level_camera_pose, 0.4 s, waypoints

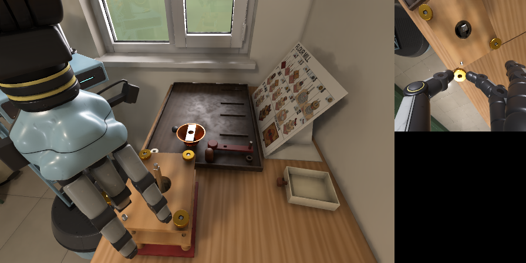R -154 273 170, 1 100 -1, 77 -1 -63, 23, tips 0 -25 176, 30 99 175, 0 21 178, -30 95 177. Camera 1364, -2 66 75, 100 3 0
R462568292501600499577499437023t500500500i500500500m500500500r500500500

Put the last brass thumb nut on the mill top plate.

R462581290502600499576498435009t500509498m500485495
